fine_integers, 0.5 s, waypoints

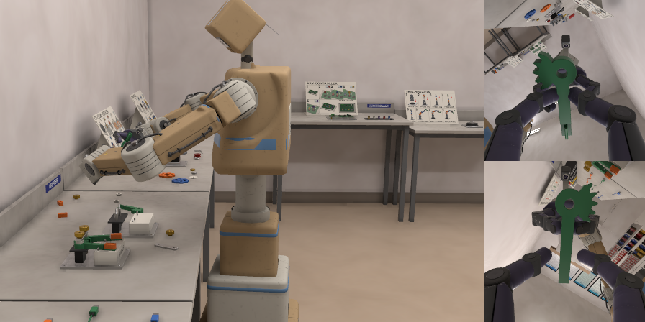R 421 -14 260, 0 100 0, -87 0 -50, 28, tips 0 -22 146, 0 22 146. L 434 16 236, -1 -100 0, 87 -1 50, 7, tips 0 11 146, 0 -13 146. Base. Camera -158 1922 602, 10 -98 -20, -99 -10 1
42111,-1431,26049,-14091,8153,8159,2808,0,-2242,14591,0,2226,14627,43359,1612,23586,14134,8130,-8251,743,0,1144,14568,0,-1258,14587,0,0,0

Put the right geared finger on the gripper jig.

39152,-14580,23416,-17714,10434,6683,2865,0,-2191,14609,0,2252,14632,41943,3458,21099,20062,7585,-6428,0,0,-1181,13312,0,1843,12813,2,-10,-3
